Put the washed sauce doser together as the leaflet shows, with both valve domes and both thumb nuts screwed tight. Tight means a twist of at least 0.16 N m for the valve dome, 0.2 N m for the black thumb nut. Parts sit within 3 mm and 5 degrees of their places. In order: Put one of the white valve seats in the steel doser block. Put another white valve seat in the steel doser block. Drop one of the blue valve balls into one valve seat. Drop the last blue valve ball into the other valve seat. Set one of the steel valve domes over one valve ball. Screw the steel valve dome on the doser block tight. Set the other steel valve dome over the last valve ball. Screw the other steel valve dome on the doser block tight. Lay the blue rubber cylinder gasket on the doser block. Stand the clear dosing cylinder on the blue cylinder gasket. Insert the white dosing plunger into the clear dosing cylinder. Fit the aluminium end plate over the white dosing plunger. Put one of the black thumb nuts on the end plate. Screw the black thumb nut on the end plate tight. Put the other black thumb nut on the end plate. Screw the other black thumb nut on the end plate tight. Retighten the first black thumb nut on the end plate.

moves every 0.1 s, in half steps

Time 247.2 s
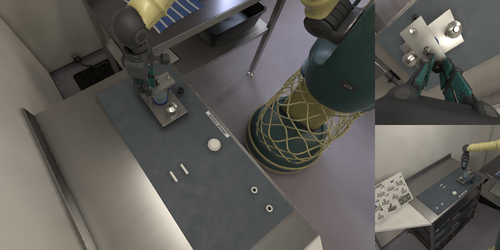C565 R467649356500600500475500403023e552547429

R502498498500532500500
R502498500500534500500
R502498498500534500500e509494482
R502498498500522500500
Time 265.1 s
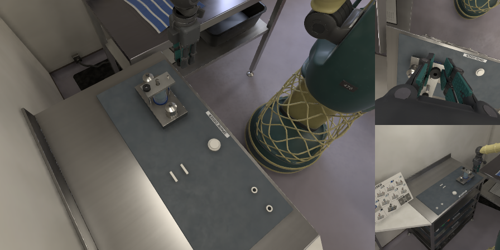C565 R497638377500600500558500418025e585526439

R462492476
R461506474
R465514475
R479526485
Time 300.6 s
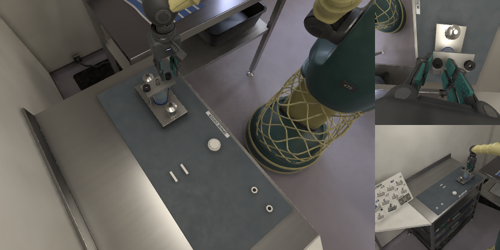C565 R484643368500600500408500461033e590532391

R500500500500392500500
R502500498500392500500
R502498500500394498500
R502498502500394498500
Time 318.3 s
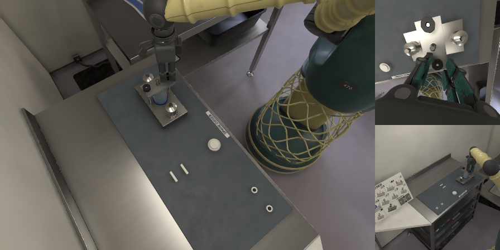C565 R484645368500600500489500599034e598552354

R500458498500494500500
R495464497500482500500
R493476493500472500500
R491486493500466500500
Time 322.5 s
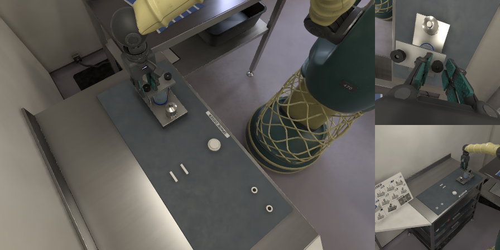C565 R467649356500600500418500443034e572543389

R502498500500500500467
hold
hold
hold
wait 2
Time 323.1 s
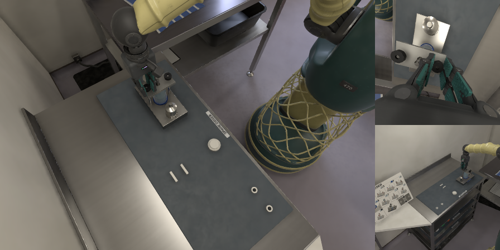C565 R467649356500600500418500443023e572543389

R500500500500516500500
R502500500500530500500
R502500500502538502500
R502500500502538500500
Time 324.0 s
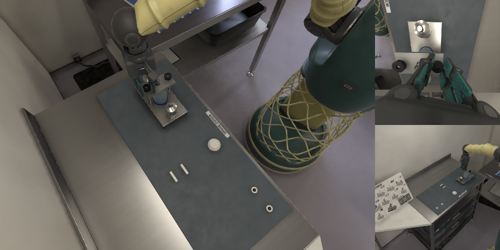C565 R467649356500600500406500466023e574544384

hold
hold
R502500500500510500500
R502500500500518500500
R502500500500522500500
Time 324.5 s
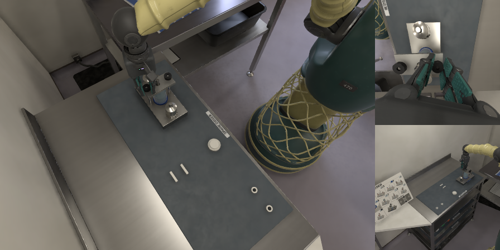C565 R467649356500600500404500473023e575544383

R502500500500520500500
R502500500500514500500
hold
hold
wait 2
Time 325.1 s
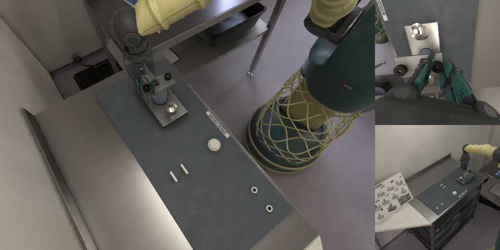C565 R467649356500600500402500479023e575545381

hold
hold
R502500500500504500515
R502500500500504500508
hold
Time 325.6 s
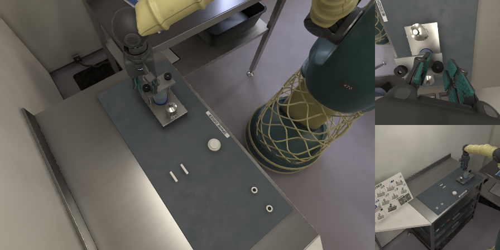C565 R467649356500600500402500481035e575545381

hold
hold
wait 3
R500492500
R500484500
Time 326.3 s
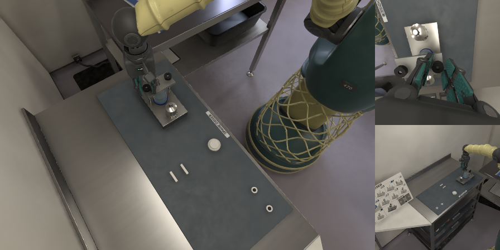C565 R467649356500600500402500481031e576545381

R500468500
R502456500
R502446498
R502440498502500500503
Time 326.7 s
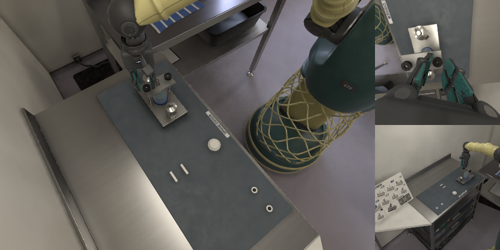C565 R467640356500600500402500481031e578543382

R504438501
R509438505500500500514
R515440506
R521442505500500500517
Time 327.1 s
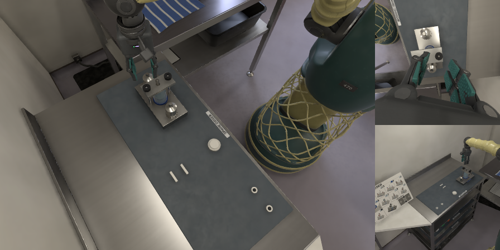C565 R468627357500600500402500481046e582539384

R527446506
R532448509500500500521
R532448511
R532446511500500500522
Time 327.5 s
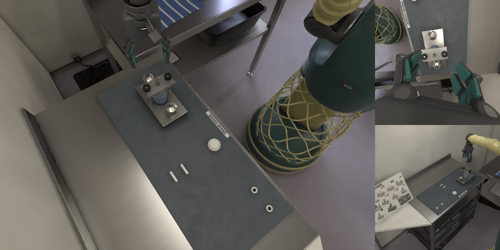C565 R475615359499600500402499481079e590534387

R530448511
R530450511500500498518
R530454511
R526458512502500500507
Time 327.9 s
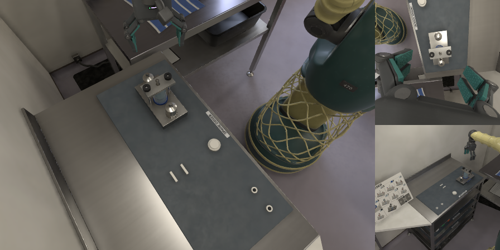C565 R481605361500600499402500481108e597530390

R519470507
R512482502
hold
hold
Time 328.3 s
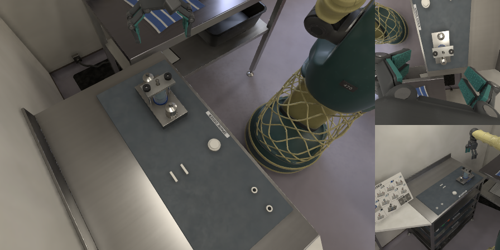C565 R484600362500600500402500481112e601529390

R500500500
hold
hold
hold
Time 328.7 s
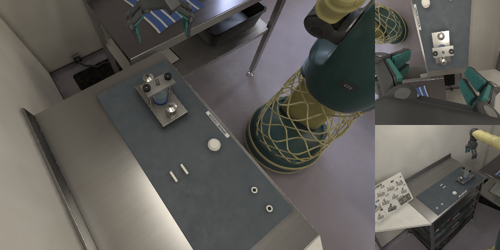C565 R484600362500600500402500481112e600529390

hold
hold
hold
hold
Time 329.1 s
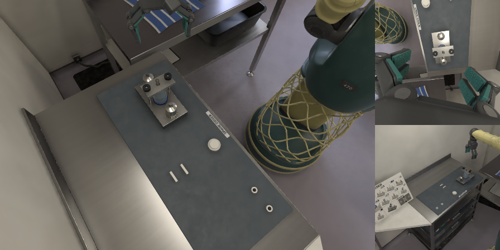C565 R484600362500600500402500481112e600529390

done
